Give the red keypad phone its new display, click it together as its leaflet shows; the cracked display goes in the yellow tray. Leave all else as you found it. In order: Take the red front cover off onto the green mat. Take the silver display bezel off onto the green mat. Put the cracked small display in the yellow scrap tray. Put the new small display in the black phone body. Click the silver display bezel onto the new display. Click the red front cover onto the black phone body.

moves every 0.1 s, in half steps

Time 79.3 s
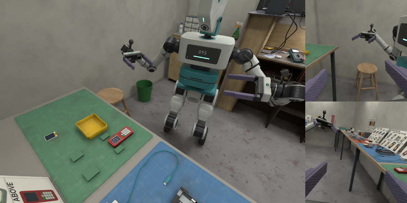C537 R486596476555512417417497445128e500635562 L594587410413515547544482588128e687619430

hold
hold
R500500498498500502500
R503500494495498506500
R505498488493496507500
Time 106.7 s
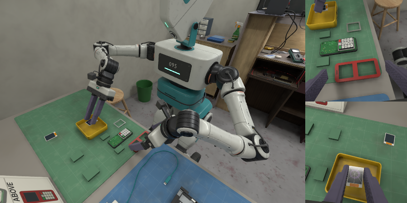C537 R431619368465580452419500558033e424571469 L493622351451577541564500577128e592606330

R500540500
R500536500
R500526500
R500514500
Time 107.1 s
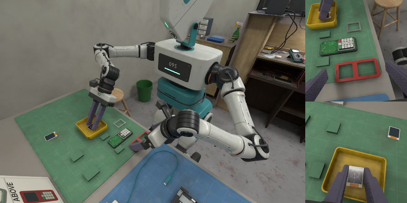C537 R431627368465580452419500558033e424574469 L493622351451577541564500577128e592606330

R500506502
hold
hold
hold
R500500500500500500515
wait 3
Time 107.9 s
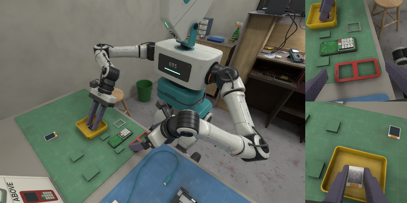C537 R431628368465580452419500558033e424574470 L493622351451577541564500577128e592606330

hold
hold
R500488500
R498470500500502500500
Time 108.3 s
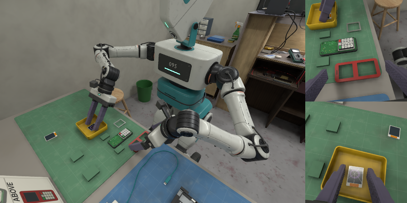C537 R431627368465580452419500558048e424574470 L493622351451577541564500577128e592606330

R486458495500504500500
R465460486500506500500
R440470480500508500500
R416480473498510502500
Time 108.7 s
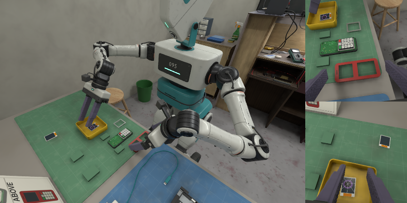C537 R423619366463580453421500562048e424571468 L493622351451577541564500577128e592606330

R403490468498510502500
R397498465498510502500
R399506465498512502500
R407512470498512504500
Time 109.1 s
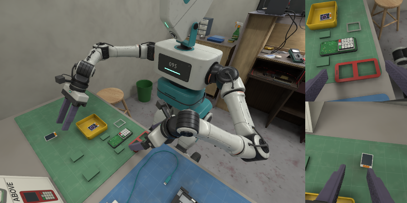C537 R402619358459580456427500568048e426571463 L493622351451577541564500577128e592606330

R424520476498510504500
R452528483498506502500
R475526491498504502500
R490512497
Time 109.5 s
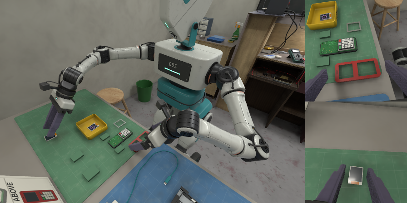C537 R390623354456579457431500572048e427574458 L493622351451577541564500577128e592606330

hold
hold
hold
R494512495500498500500
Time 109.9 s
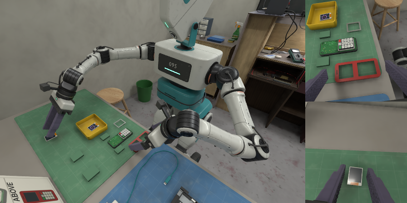C537 R390624354455578457431500572048e427574458 L493622351451577541564500577128e592606330

R491522493
R492526495500498500500
R498522498
R500514500
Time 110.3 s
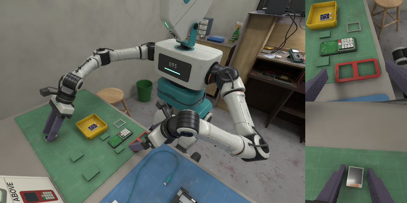C537 R389629353456579457430500571048e428577457 L493622351451577541564500577128e592606330

hold
R500500500
hold
R500500500500500500460
R500500500500500500460
R500500500500500500460
hold
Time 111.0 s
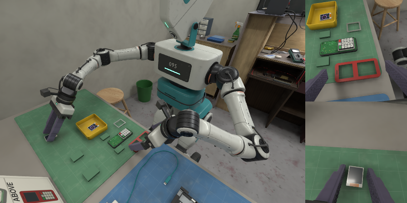C537 R388629353456579456430500571046e428577457 L493622351451577541564500577128e592606330

R500500500500500500460
R500500500500500500490
R500498500500500500490
R500492500500500500490
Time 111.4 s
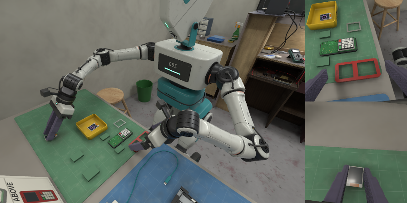C537 R388629353456579456430500571033e428577457 L493622351451577541564500577128e592606330

R500484498
R500476500e498482498
R500470500
R500480500
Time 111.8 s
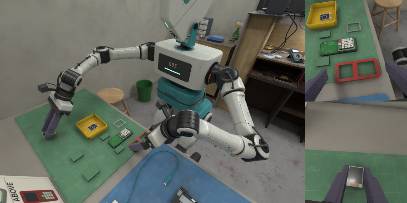C537 R388624353456578456430500571033e428574457 L493622351451577541564500577128e592606330

R500494500
hold
hold
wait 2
R510486499
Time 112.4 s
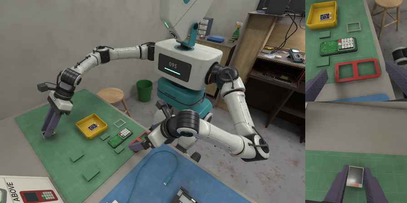C537 R389623353456579457430500571033e428574457 L493622351451577541564500577128e592606330

R524474499500498500500
R549472497
R571478497500498500500
R587488495500496500500
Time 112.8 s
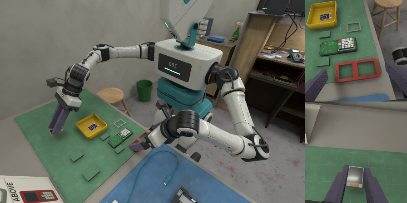C537 R401618352456578455429500570033e427571458 L493622351451577541564500577128e592606330

R593494496
R595498494502496498500
R597500494502496498500
R597502494500496500500e511492475
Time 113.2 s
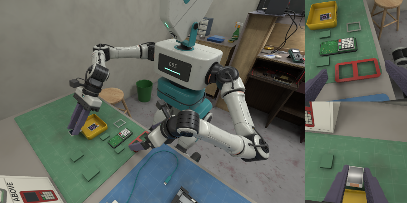C537 R422617351458578454427500568033e429570455 L493622351451577541564500577128e592606330

R595500494500496500500e513490471
R595500494e518490464
R597502494502496498500
R597504494
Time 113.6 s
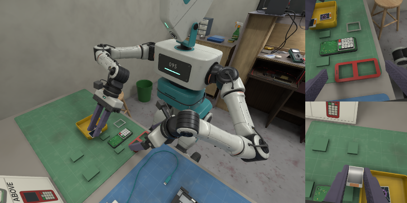C537 R443618350459579454425500566033e432568448 L493622351451577541564500577128e592606330

R593506494500496500500
R583516495500496500500
R569528497500496498500
R545532497
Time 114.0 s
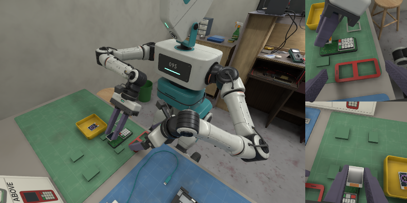C537 R460622350461579453423500564033e437569439 L493622351451577541564500577128e592606329

R522530498
R508520499
hold
hold
hold
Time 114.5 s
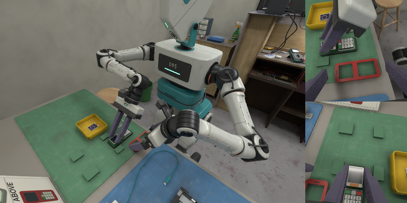C537 R462625349461579452423500564033e438572437 L493622351451577541564500577128e592606329

R498504502
R498508502500498500500
R500508500
R500506500
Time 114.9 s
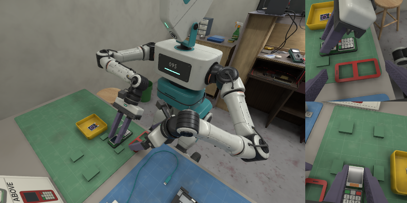C537 R462627349461579452422500563033e438572438 L493622351451577541564500577128e592606329

R500506500
R500506500
hold
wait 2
R500500500500500500521
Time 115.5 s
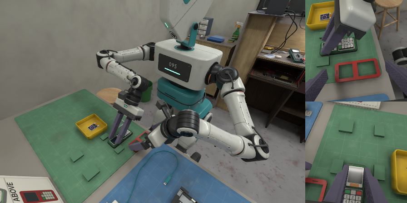C537 R462627349461579452423500563033e438573438 L493622351451577541564500577128e592606329

hold
hold
hold
R500498500
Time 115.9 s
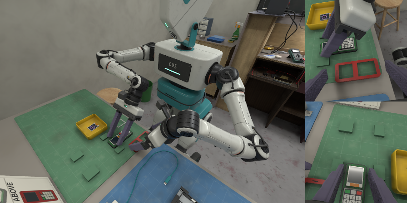C537 R462627349461579452423500563054e438573438 L493622351451577541564500577128e592606329

hold
R500494504
R499484512
R498480534
